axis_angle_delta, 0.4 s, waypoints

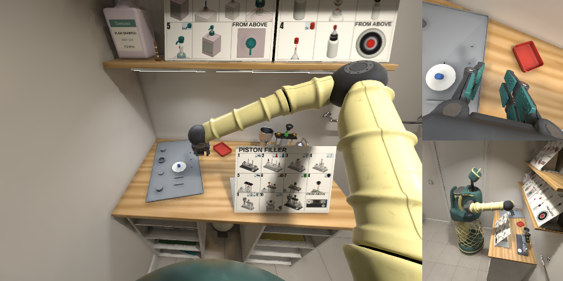R 719 66 121, 54 1 -84, 3 -100 1, 43. Base. Camera 137 2 642, 79 2 -61, 3 -100 0

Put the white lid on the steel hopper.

position: -1.6 14.0 -4.3; rotation: 0.10 -0.97 0.21 12.6
base: 0.0 0.0 0.0
